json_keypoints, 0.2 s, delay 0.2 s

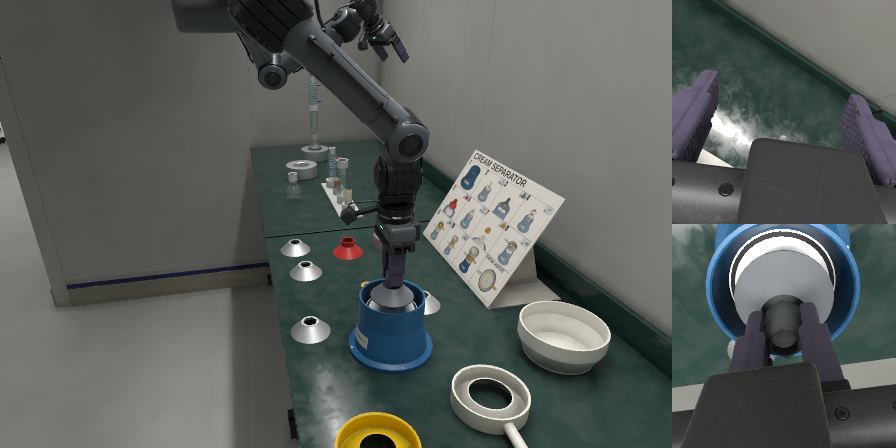R 290 -531 170, 0 0 -100, 0 -100 0, 25. L 574 334 501, 61 25 -75, 40 -92 2, 94. Base. Camera 18 -1290 642, 19 89 -41, 98 -21 -2
{"right": {"points": [290.0, -531.1, 290.3, 289.9, -508.1, 170.3, 289.7, -553.6, 170.3]}, "left": {"points": [500.5, 304.5, 591.5, 596.2, 282.1, 502.2, 551.0, 386.8, 500.2]}, "base": [0.0, 0.0, 0.000]}

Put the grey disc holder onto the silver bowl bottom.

{"right": {"points": [290.0, -530.4, 279.9, 289.9, -510.7, 159.9, 289.7, -550.2, 159.9]}, "left": {"points": [500.5, 304.4, 591.5, 596.2, 282.0, 502.2, 551.0, 386.6, 500.2]}, "base": [0.0, -0.1, 0.000]}
